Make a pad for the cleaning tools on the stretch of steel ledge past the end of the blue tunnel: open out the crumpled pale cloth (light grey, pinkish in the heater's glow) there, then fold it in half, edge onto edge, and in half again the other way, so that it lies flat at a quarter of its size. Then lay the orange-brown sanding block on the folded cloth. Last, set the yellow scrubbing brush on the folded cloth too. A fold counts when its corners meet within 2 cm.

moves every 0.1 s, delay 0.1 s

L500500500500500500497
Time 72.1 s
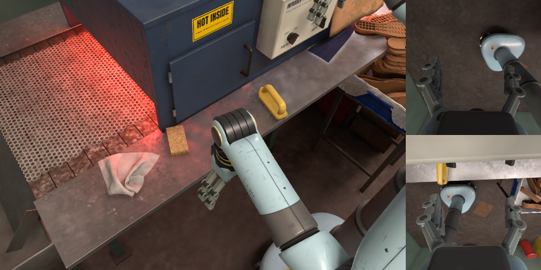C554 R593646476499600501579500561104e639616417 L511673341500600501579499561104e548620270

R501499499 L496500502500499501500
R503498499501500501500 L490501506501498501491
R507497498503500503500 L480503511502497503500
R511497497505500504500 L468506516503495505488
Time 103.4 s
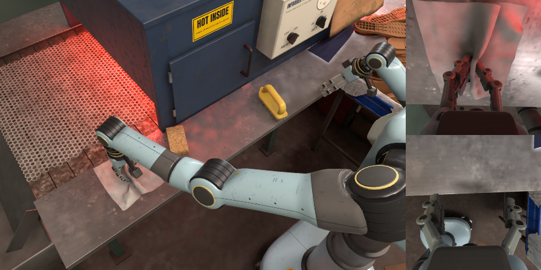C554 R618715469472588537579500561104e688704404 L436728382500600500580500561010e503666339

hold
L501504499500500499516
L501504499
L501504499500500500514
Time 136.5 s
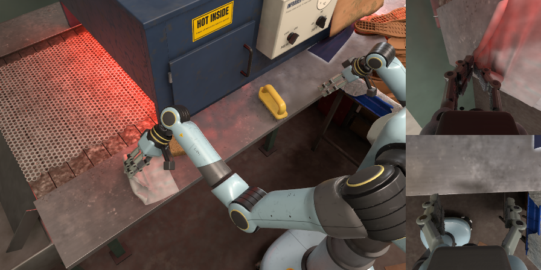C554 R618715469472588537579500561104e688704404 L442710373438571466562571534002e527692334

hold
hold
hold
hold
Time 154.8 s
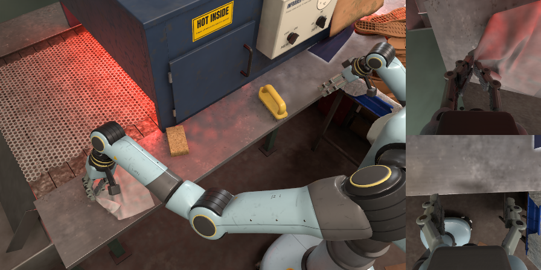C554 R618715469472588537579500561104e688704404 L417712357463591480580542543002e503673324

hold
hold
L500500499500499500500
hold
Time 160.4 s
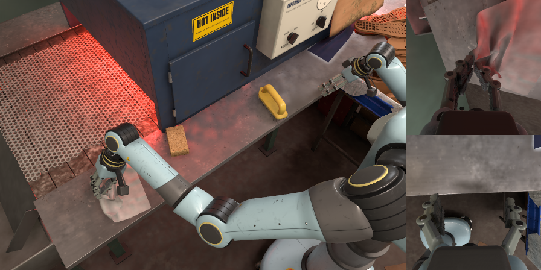C554 R618715469472588537579500561104e688704404 L422713360455587480579549537002e507680321

L521504511496501506500
L521505510497501506500
L520506510497501507500
L520507510497501507500
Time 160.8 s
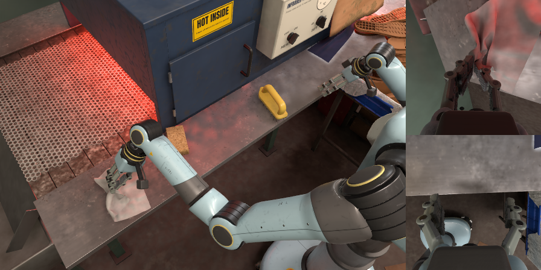C554 R618715469472588537579500561104e688704404 L432715364447582477575558533002e516688322

L519508510497501506500
L518509509497500506500
L516509508497500506500
L514508507498500505500
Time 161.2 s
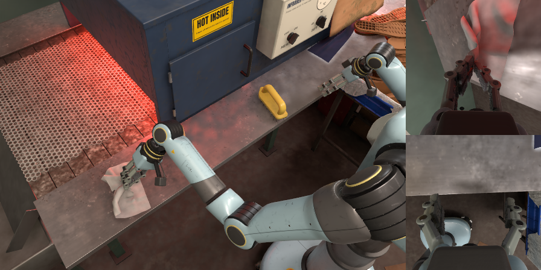C554 R618715469472588537579500561104e688704404 L440718368440575474569566530002e525694325

L510506505499500503500
L507504502499500502500
hold
hold
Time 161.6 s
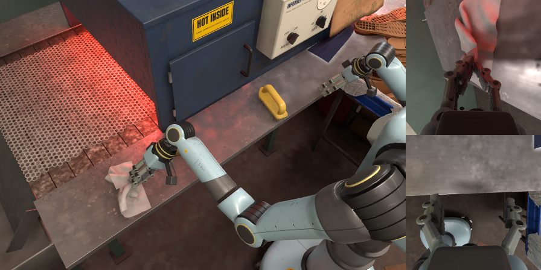C554 R618715469472588537579500561104e688704404 L444721371436571472565570529002e531697327

hold
hold
L503501503
L507503506
L513505510
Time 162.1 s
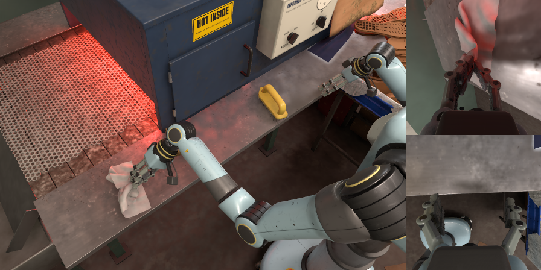C554 R618715469472588537579500561104e688704404 L445721371435571472565570529002e532697327

L518506513
L521504516499499500500
L522502517500498500500
L519497515501498499500
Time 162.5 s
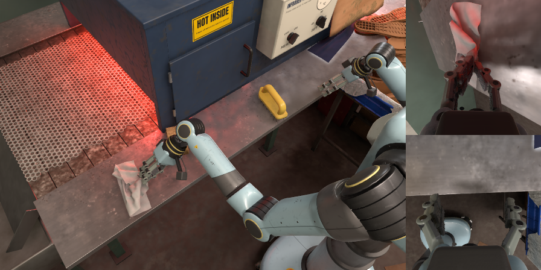C554 R618715469472588537579500561104e688704404 L452723376436571471565571529002e538699332

L514492511501498498500
L505485505502498496500
L496480499503498494500
L487480493504498492500
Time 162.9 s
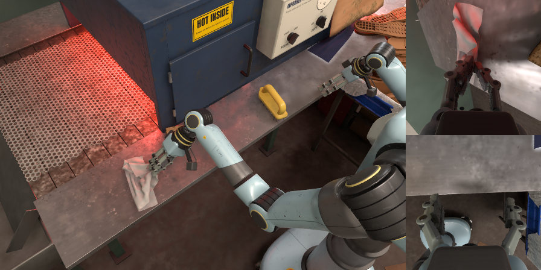C554 R618715469472588537579500561104e688704404 L458720381439573471566568532002e541698337

L480482488504498491500
L477484485504498491500
L476486483505499491500
L475490483505499492500
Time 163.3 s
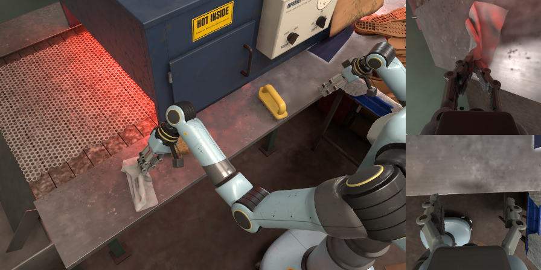C554 R618715469472588537579500561104e688704404 L451713377449582474573557537002e527693334

L474494483505499492500
L473501482506500493500
L473505482506500493500
L474508482506500493500
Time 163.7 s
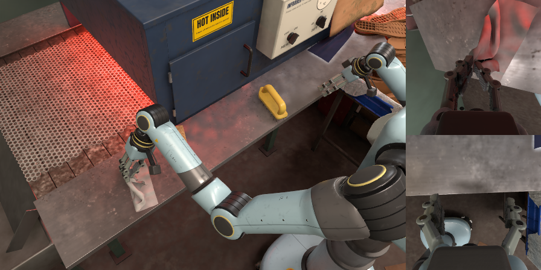C554 R618715469472588537579500561104e688703404 L439710370460589480579545542002e514685327

L475508483507500493500
L477510485507500494500
L479511486507500494500
L481513487507500494500
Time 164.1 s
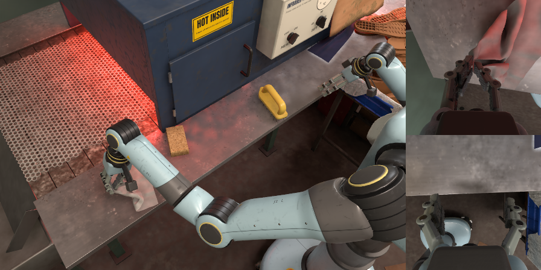C554 R618715469472588537579500561104e688704404 L428715363470595488583532545002e506678320

L482513487507499494500
L484513488507500494500
L486513490507500494500
L488513492507500495500
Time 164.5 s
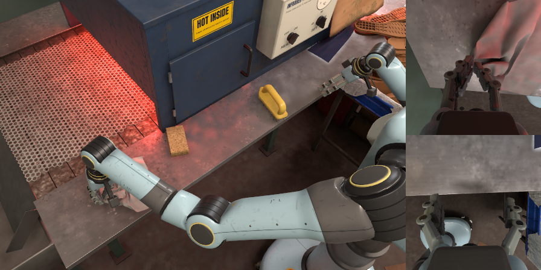C554 R618715469472588537579500561104e688704404 L420720358480598498586519548002e500671318

L491511494506500495500
L494508496504500497500
L497505498502500498500
L499503498
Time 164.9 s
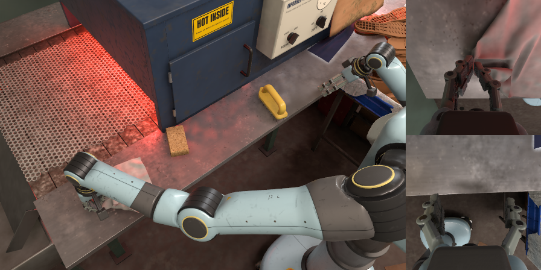C554 R618715469472588537579500561104e688704404 L416725355487599506587508550002e496664320

hold
hold
L500499500
hold
L500501500
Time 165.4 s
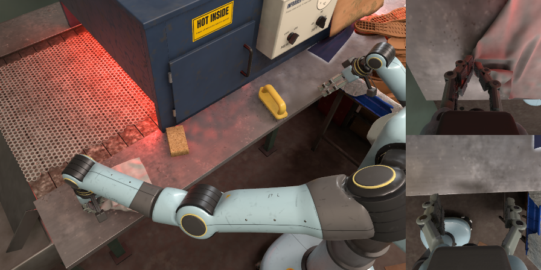C554 R618715469472588537579500561104e688704404 L415726355488599507587507549002e496663321

L500504500
L500505500
L500505500500500500515
L500504499500500500506
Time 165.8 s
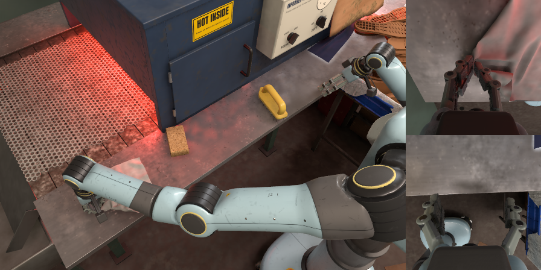C554 R618715469472588537579500561104e688704404 L415728355488599507587507549003e496663322

L499502499501500500509
L498502498
L497502498500500500510
L496501497
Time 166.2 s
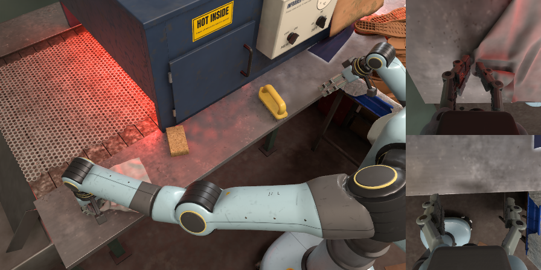C554 R618715469472588537579500561104e688704404 L414728354488599508587506549015e495662322

L497500498500500500507
L499494498
L502487499500500500503
L506479502
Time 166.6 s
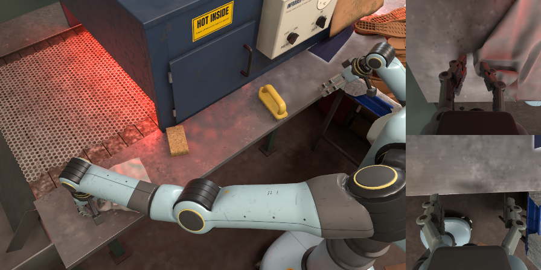C554 R618715469472588537579500561104e688704404 L413726353488599507587506549029e495660323

L513473504501500499500
L519471506501500497500
L523470506501500497500
L523471507502500497500
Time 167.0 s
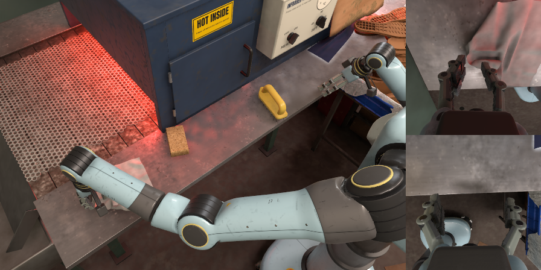C554 R618715469472588537579500561104e688704404 L420715355490599508587505550031e496665316

L522474506502501496506
L516480505
L510487503501500498500
L505494501501500498496
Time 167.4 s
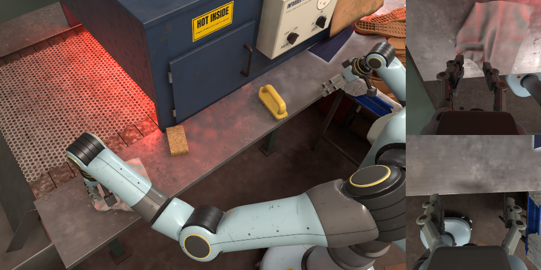C554 R618715469472588537579500561104e688704404 L428705358493599510587501549037e497668311

L502498500
hold
hold
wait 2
R500497500 L500497500
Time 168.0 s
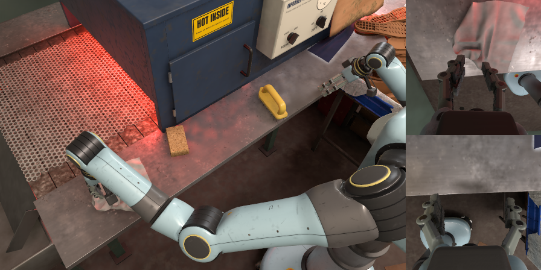C554 R618715469472588537579500561104e688704404 L429704358494599511587500549033e497668310

R500490500e501491500 L500489500e500491501
R500482500500500501500e501482499 L500481500e501481501
R501477500e500478499 L500476500e501476501
R501477499e499479499 L501477500e501478501
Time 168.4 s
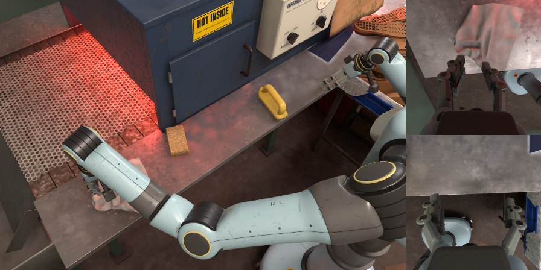C554 R618709469471588537579500561104e688700404 L428698358494599511587500549033e497663311

R500480500e498480498 L500481500e502479501
R500488500e499485496 L500488499e502484501
hold
hold
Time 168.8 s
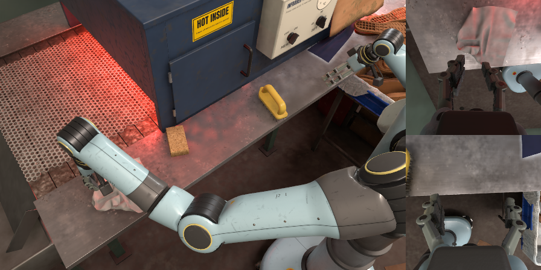C554 R618702469471588537579500561104e688691404 L429691358494599511587500549033e498654311

hold
L500499500
hold
L503499502
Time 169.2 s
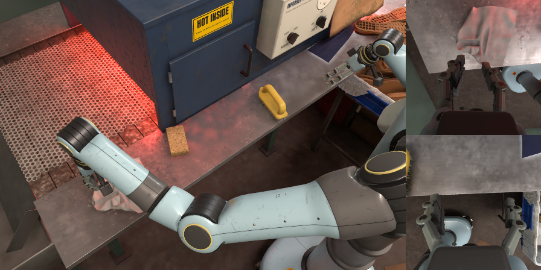C554 R618702469471588537579500561104e688691404 L429692358494599511587500549033e498654311

L509500506501499498500
L518502512503499495500
L530503520504500491500
L539503526506500488504
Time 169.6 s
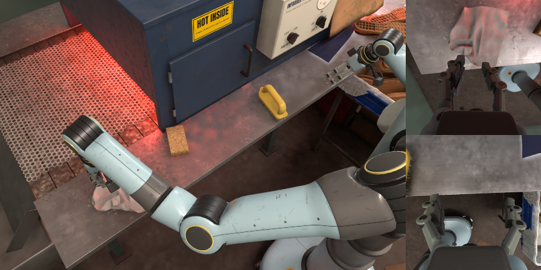C554 R618702469471588537579500561104e688691404 L434692361499599513587494550033e499656311

L543503529506500487500
L544504529506500487500
L545504530507499487497
L546504530507499486500
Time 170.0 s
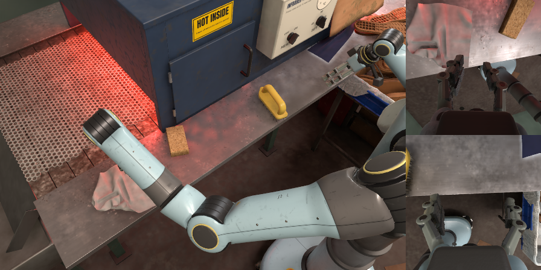C554 R618702469471588537579500561104e688691404 L453694374517596522584474549037e502661313

L545504530507500486500
L545504530507500486500
L545503530507500486500
L545503530507500486500
